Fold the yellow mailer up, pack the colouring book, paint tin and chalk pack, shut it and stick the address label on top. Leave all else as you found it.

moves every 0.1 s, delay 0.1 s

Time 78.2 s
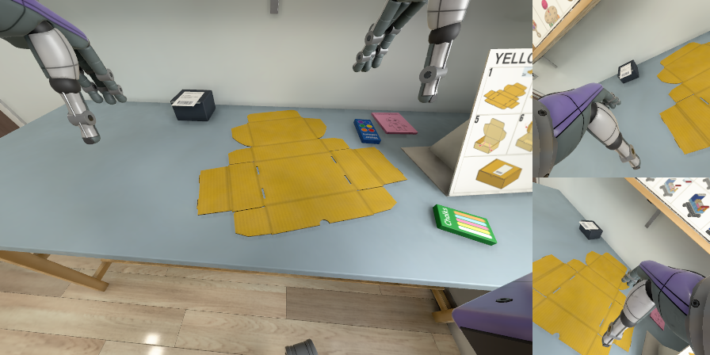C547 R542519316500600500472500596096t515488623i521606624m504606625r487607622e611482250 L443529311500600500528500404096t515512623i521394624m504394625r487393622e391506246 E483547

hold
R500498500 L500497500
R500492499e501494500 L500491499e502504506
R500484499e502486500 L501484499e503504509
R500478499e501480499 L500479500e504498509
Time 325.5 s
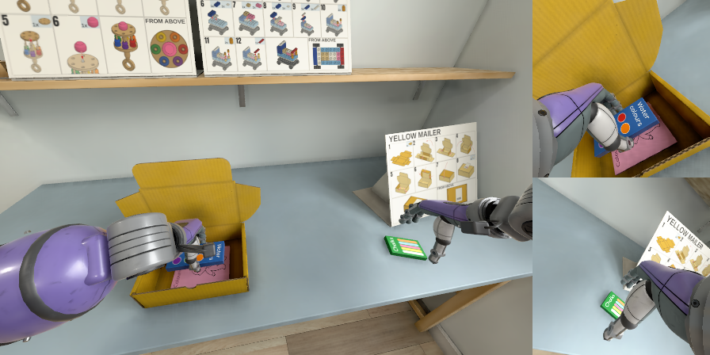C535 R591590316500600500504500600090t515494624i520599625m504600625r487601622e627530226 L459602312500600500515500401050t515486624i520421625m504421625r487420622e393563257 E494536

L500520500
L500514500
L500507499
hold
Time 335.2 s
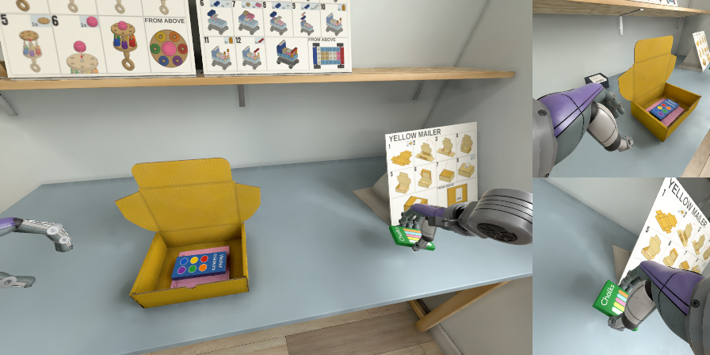C535 R599601326500600500519500598053t515512624i521580625m504581625r487581622e626533236 L399578294551586498480509402047t515484624i521423625m504422625r488421622e377526200 E494536

R456485489500497500500 L500500500
R451490488500497500500
R449493489500496500500
R449494490499496500500
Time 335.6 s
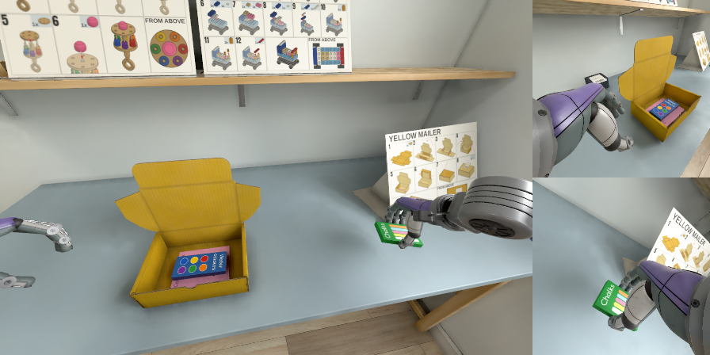C535 R581593322500600500515500599053t515512624i521580625m504581625r487581622e626533240 L399578294551586498480509402047t515484624i521423625m504422625r488421622e377526200 E494536

R448496492499496500500e490506537
R447497494500496501500e484507542
R448498495500496500500e480509545
R446500494499496500500e476511548
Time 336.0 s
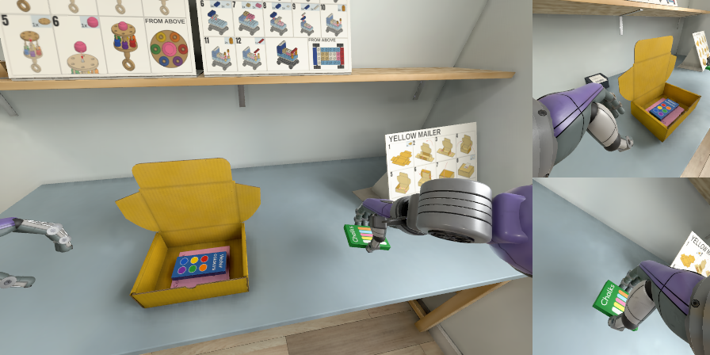C535 R558591318500600500509500600053t515512624i521580625m504581625r487581622e621537255 L399578294551586498480509402047t515484624i521423625m504422625r488421622e377526200 E494536

R446499495500496500500e469510549
R447498495500496500500
R447498495500497501500
R447499495500497501500
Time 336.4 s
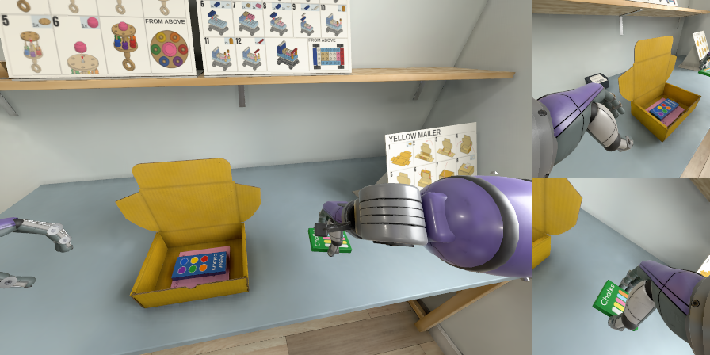C535 R534591316501600500503500600053t515512624i521580625m504581625r487581622e608542276 L399578294551586498480509402047t515484624i521423625m504422625r488421622e377526200 E494536

R447499496500496500500e452507538
R447499495500496500500e450503534
R447499495500496500500e448503529
R447498495500496500500e448502524
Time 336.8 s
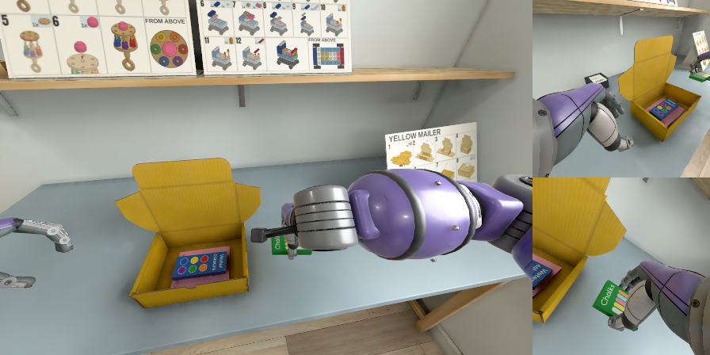C535 R511590314500600500498500600053t515512624i521580625m504581625r487581622e587545293 L399578294551586498480509402047t515484624i521423625m504422625r488421622e377526200 E494536

R447498495500496500500
R447498495500496500500
R447499495500496501500t502518498i499488499
R446499495500496501500e449498506
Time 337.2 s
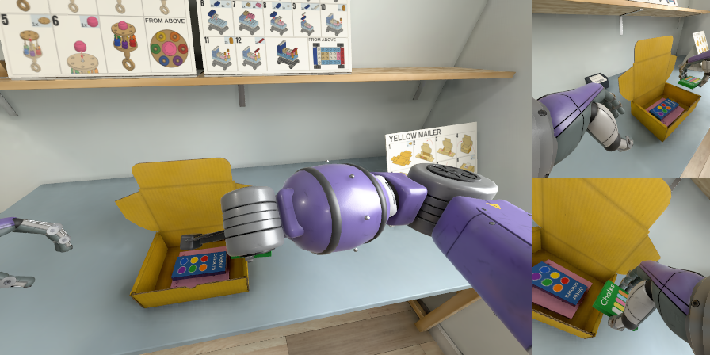C535 R488589312501600500492500600053t515512624i521580625m504581625r487581622e564546302 L399578294551586498480509402047t515484624i521423625m504422625r488421622e377525200 E494536

R450500496500497500500
R453502497500497501500
R461507499501497501500
R473513502
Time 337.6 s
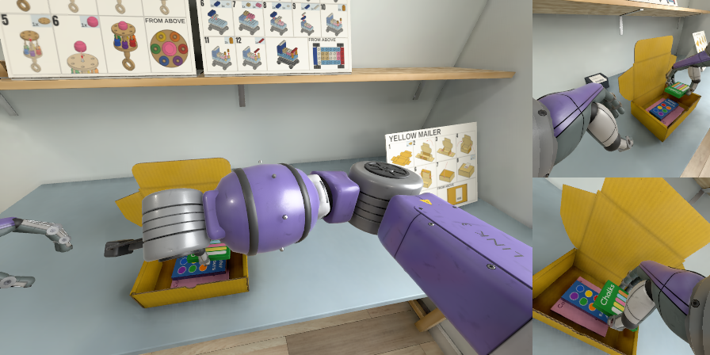C535 R465590310500600499487501599053t516512624i521580626m504580625r487581622e542546303 L399578294551586498480509402047t515484624i521423625m504422625r488421622e377525200 E494536

R485521505500499501500
R493527505e497510497
R498527504
R500525502
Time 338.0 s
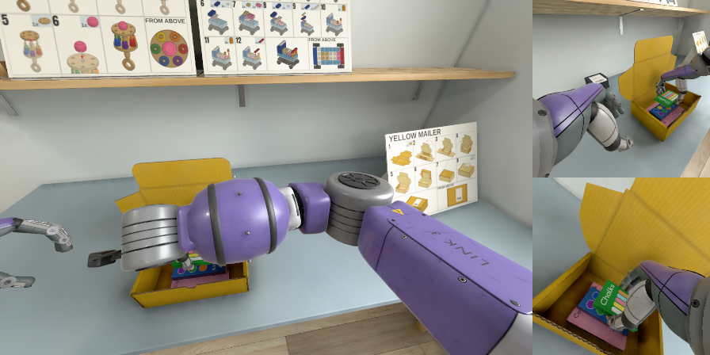C535 R457598311500600499485501599053t516512624i521580626m504580625r487581622e535550301 L399578294551586498480509402047t515484624i521423625m504422625r488421622e377525200 E494536

R501520500t500518497r500498500
R501514500
R500508500
hold
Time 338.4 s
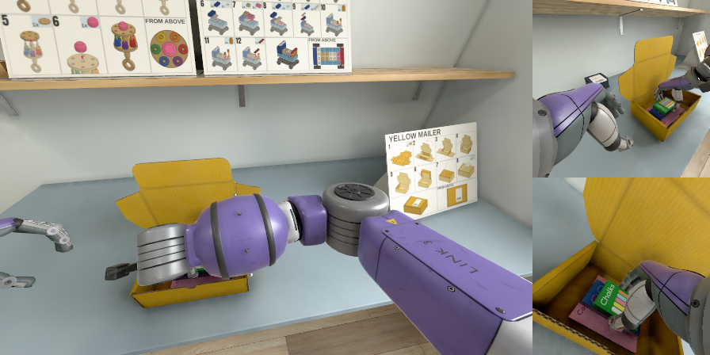C535 R457607312500600500485500599053t516512624i521580626m504580625r487580622e535555300 L399578294551586498480509402047t515484624i521423625m504422625r488421622e377526200 E494536

hold
hold
Rt499517498m500496499
Rt499516498i500489498
Rt500508500i500494500m500498500r500499500
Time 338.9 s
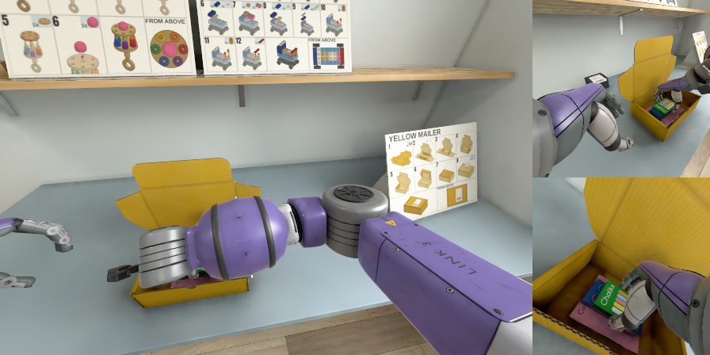C535 R457608312500600500485500599053t515512624i521580626m504581625r487581622e535555300 L399578294551586498480509402047t515484624i521423625m504422625r488421622e377526200 E494536

Rt501500500i500501500m501500500r500499500
Rt501499500m500501500r500501500
Rt500499500i500502500m500502500r500502500
Rt500499500i500502500m500503500r500503500
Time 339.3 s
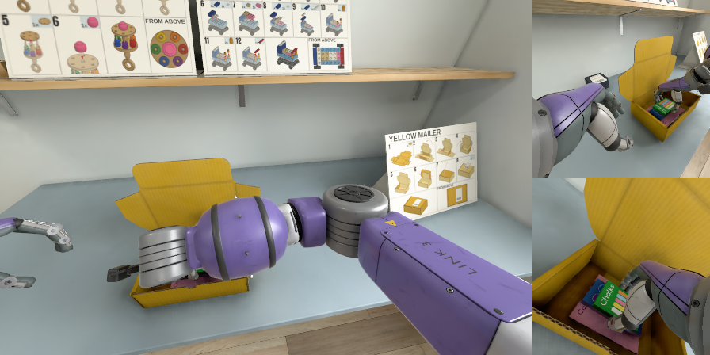C535 R457608312500600500485500599056t516510624i521581626m504582625r487581622e535555300 L399578294551586498480509402047t515484624i521423625m504422625r488421622e377526200 E494536

Rt500498500i500503500m500503500r500504500
Rt500497500i500503500
Rt500498500m500502500r500503500
Rt500496500i500505500m500505500r500505500
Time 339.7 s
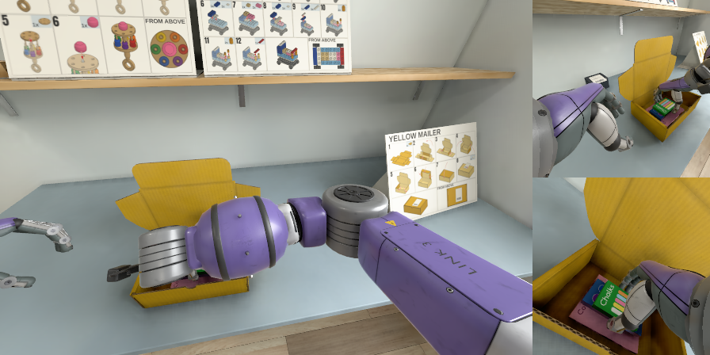C535 R457608312500600500485500599062t516508624i521585626m504585625r487585622e535555300 L399578294551586498480509402047t515484624i521423625m504422625r488421622e377526200 E494536

Rt499497500m500504500
hold
hold
R500496500
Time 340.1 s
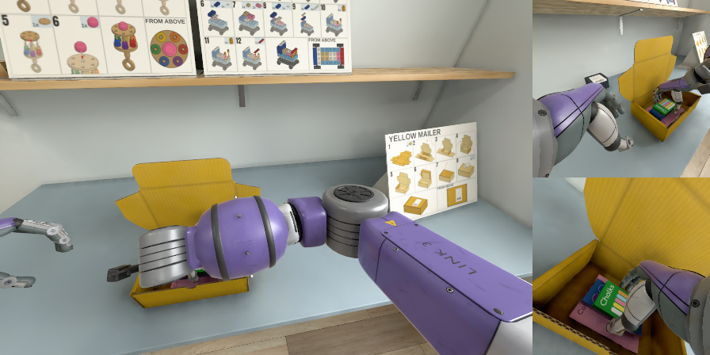C535 R457608312500600500485500599069t515505624i521589626m504589625r487590622e535555300 L399578294551586498480509402047t515484624i521423625m504422625r488421622e377526200 E494536

R500489500
R500481500
R500472500e499483504
R501470499
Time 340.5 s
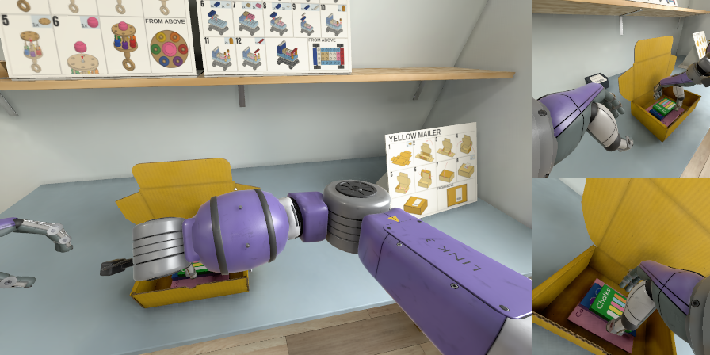C535 R457602312500600500485500599069t515505624i521589626m504589625r487590622e535553301 L399578294551586498480509402047t515484624i521423625m504422625r488421622e377526200 E494536

R501474496
R501479494
R500479493
R500484494
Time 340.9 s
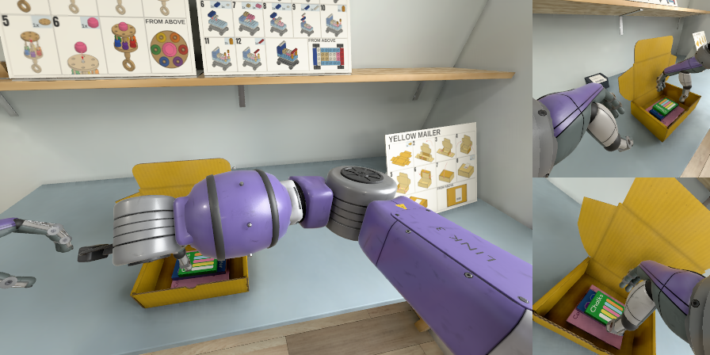C535 R457591310499600500485500599069t515505624i521589626m504589625r487590622e535547302 L399578294551586498480509402047t515484624i521423625m504422625r488421622e377526200 E494536

hold
hold
hold
R500500500
R504499500500499500500t500501500i500499500m500499500r500499500
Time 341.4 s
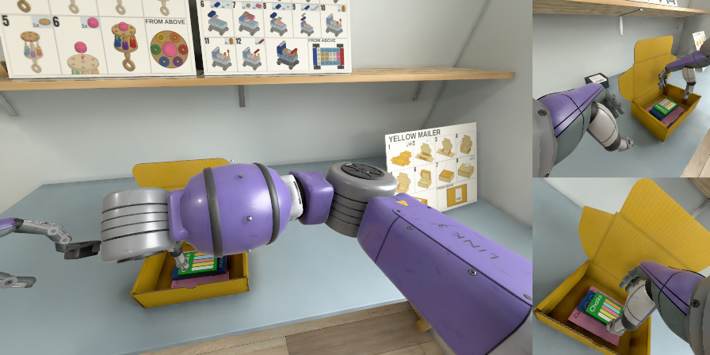C535 R457588309500600500485500599069t515505624i521589626m504589625r487590622e534546302 L399578294551586498480509402047t515484624i521423625m504422625r488421622e377526200 E494536

R522496502501496502500t500505500e529498505
R541494503501494505500t500502500m500498500r500498500e555498506
R549493503500493507500t500503500i500499500m500499500e566500501
R551493504500492507500t500507500i500496500m500497500r500497500e572501494
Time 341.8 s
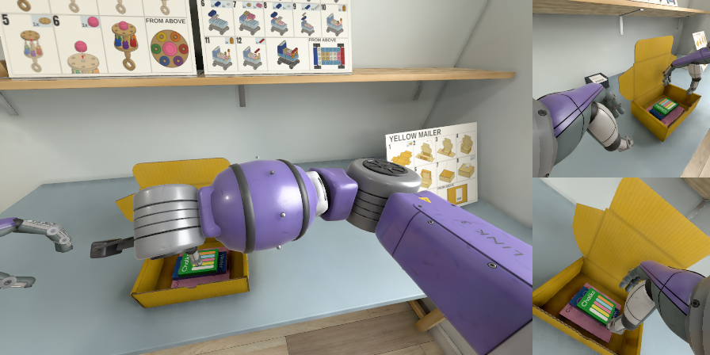C535 R466586309496600501480498598065t515507624i521588626m504588625r487589622e546545304 L399578294551586498480509402047t515484624i521423625m504422625r488421622e377526200 E494536

R551493505500492507500t500501500i500497500m500498500e574502486
R551493506499492508500t500505500i500498500m500498500r500497500e575501477
R550494508498493509500t500499500i500499500m500498500e574499468
R549495510497494510500t500502500m500499500r500497500e572499459
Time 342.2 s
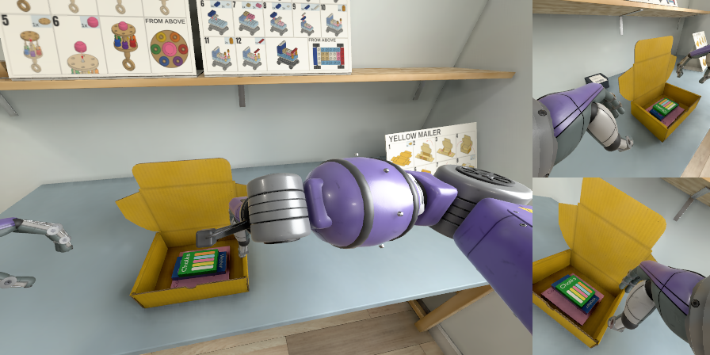C535 R488583311484599500469495595059t515511624i521585626m504585625r487585622e579545297 L399578294551586498481509402047t515484624i521423625m504422625r488421622e377526200 E494536

R550495511496494511500t500508500i500495500m500497500e567495451
R550496512496493511500t500502500i500496500m500496500r500496500e559492447
R550496512496493511500t500499500i500500499m500499500e546490448
R550495513496494512500t500504500i500498500m500498500r500496500e537488450
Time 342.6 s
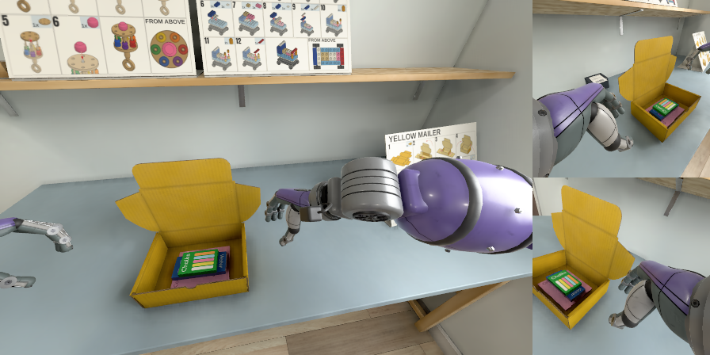C535 R509581316469595492460494591050t515516624i521581626m504582625r487582622e607544277 L399578294551586498481509402047t515484624i521423625m504422625r488421622e377526200 E494536

R551495513496494512500t500501500m500498500
R546495512496495511500t500502500m500499500
R528496508498497507500t500508499i500494500m500496500
R510499503t500501500i500499500m500499500
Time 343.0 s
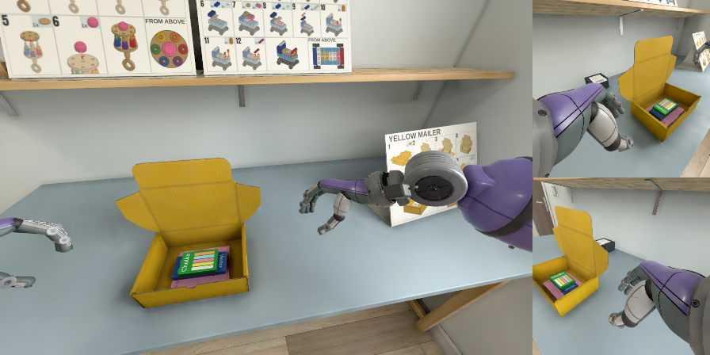C535 R530578321454587484453492588048t515517625i521580626m504580625r487578622e620539258 L399578294551586498480509402047t515484624i521423625m504422625r488421622e377526200 E494536

Rt500497500i500499500m500498500
Ri500501500
hold
hold
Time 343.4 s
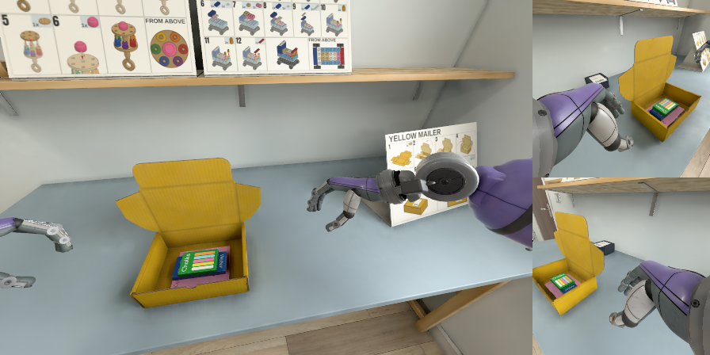C535 R533578321453586483453491588045t515517624i521577626m504578625r487578622e621539256 L399578294551586498480509402047t515484624i521423625m504422625r488421622e377526200 E494536

B498502500
B494507502
B489514504
R498499499500500500500 B483521505
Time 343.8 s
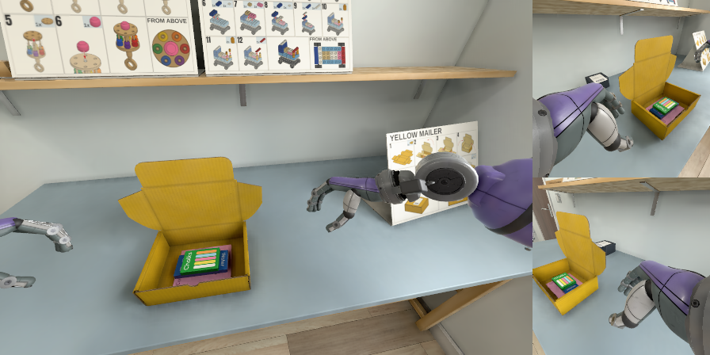C536 R532578321452586483453491588046t515516624i521577626m504577625r487578622e621539256 L399578294550586498480509402047t515484624i521423625m504422625r488421622e377525201 E494536

B478527506
B475531507
B474533507
B475532507
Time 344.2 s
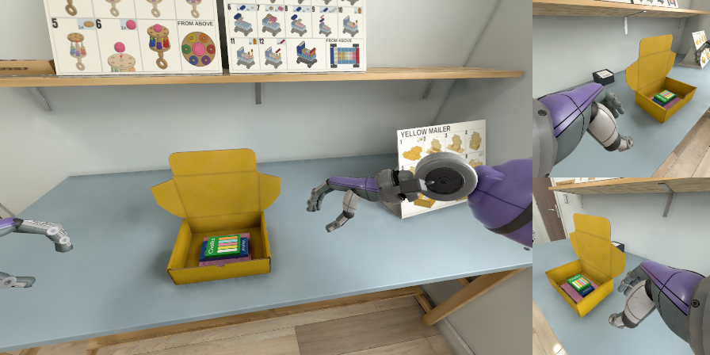C535 R532578322452586483453491588046t515516624i521577626m504577625r487578622e623539258 L399578294551586498480509402047t515484624i521423625m504422625r488421622e378526202 E494536

B478528507
B481523506
B486517504
B492510502
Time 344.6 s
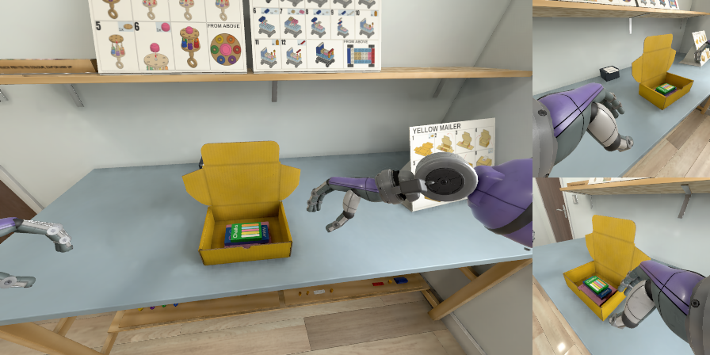C535 R532578321453586483453491588046t515516624i521577626m504577625r487578622e622539257 L399578294551586498480509402047t515484624i521423625m504422625r488421622e378526202 E494536

hold
hold
hold
hold
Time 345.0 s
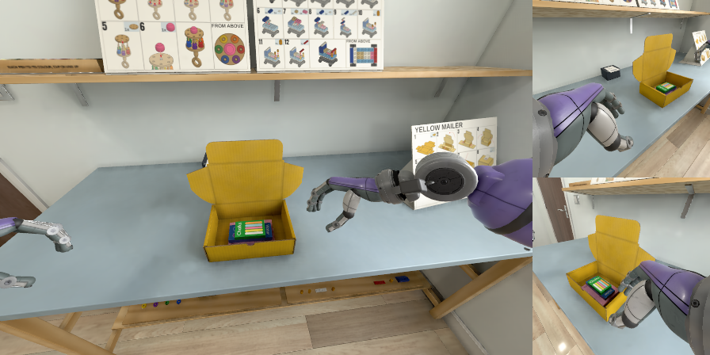C536 R532578321452586483453491588046t515516624i521577626m504577625r487578622e620539256 L399578294551586498480509402047t515484624i521423625m504422625r488421622e376526200 E494536

hold
hold
hold
E503500
E514500
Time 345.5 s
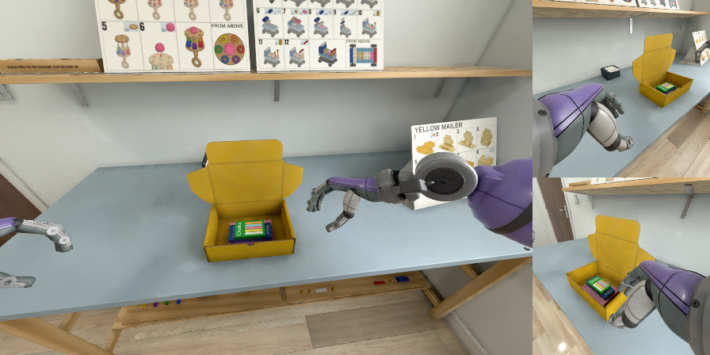C535 R532578321452586483453491588046t515516624i521577626m504577625r487578622e621539256 L399578294551586498480509402047t515484624i521423625m504422625r488421622e377526200 E494536

E524500
E524500
hold
hold
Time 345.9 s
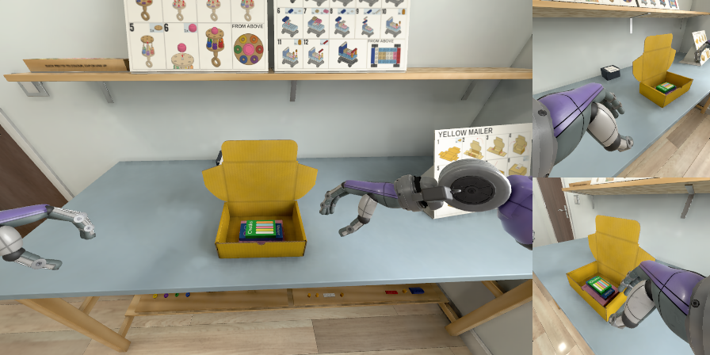C535 R540578318451586487460491591046t515516624i521577626m504577625r487578622e623539246 L405578302550586493472509404047t515484624i521423625m504422625r488421622e375526211 E499536

hold
hold
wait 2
R502500503499500501500t500501500i500499500r500499500 L503500502
R513499517497498506500m500499500 L518499515499502497500t500497500i500501500m500501500r500501500
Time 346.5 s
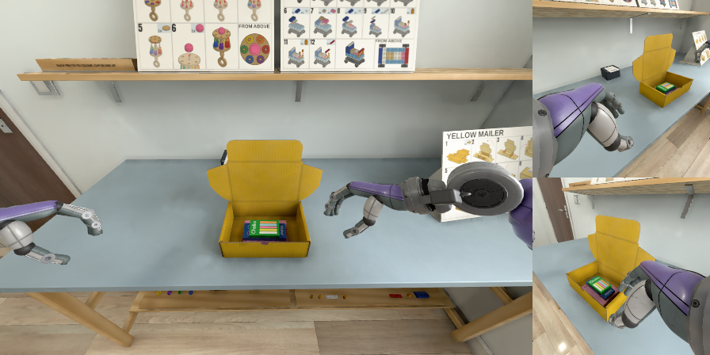C535 R542578318451586488462491592046t515516624i521577626m504577625r487578622e623539244 L406578304550586493471509405047t515484624i521423625m504422625r488421622e374526213 E500536

R526498532494496512500t500502500i500498500m500498500r500498500 L534498529497504493500t500492500i500504500m500502500r500502500
R531497539493496515500t500505500i500497500m500499500 L541499536496505492500t500499500i499500500m501500500
R529496537494497515500t500502500i500499500m500499500 L542499537497505492500t500495500i500503500m500502500
R518497522497498510500 L542498535498505492500t500503500i500499500m500501500
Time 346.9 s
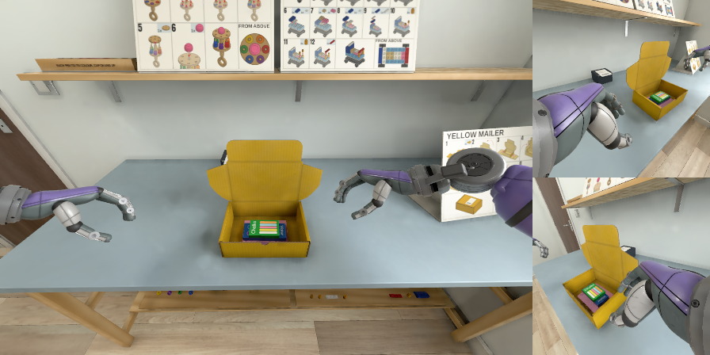C536 R552576331437575478458492591041t515519624i521575626m504576625r487576622e620542250 L421577316557581486466508406042t515480624i521424625m504423625r488423622e374532225 E500536

Rt500499500 L542497535498505492500t500502500i500501500r500501500
L541497535497505492500
R500500500 L539498533497505493500
L525499521e512508528
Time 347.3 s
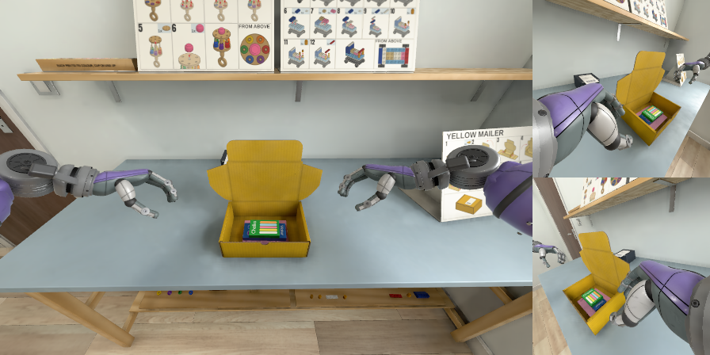C535 R555575334433570476458491590041t515519624i521575626m504576625r487576622e619545254 L440576331565572477459508409042t515482624i521425625m504424625r488424622e378542247 E500536

L508500507500500499500e503499507
hold
L499500499
R500501503499501501500t500501500i500499500m500498500r500498500 L499501502500499499500t500499500i500501500m500502500r500502500
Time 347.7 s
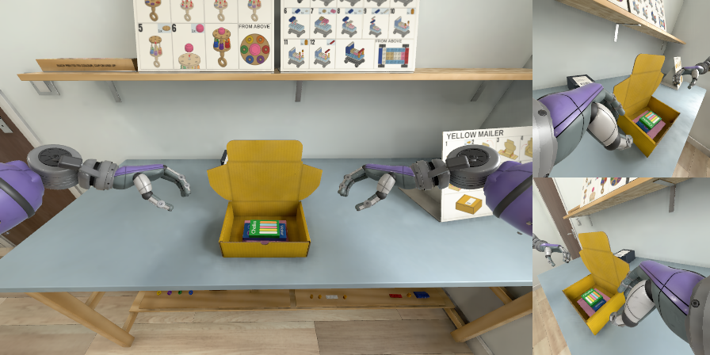C535 R555575335433571476458491590041t515519624i521575626m504576625r487576622e618545254 L444575334566571476458508410042t515482624i521425625m504424625r488424622e382544254 E500536

R502502517496505504500t500504500i500497500m500499500 L498502517496495496500t500496500m500501500
R502502532493509507500t500502500m500498500r500497500 L497502532493490493500t500499500m500501500
R500502539492512508500t500503500m500499500 L500501538492488492500t500498500r499502500
R495500537493513507500t500507499i500496499m500497500r500496500e486502522 L504500537493488493500t500494499i500503500m500502500r499504500
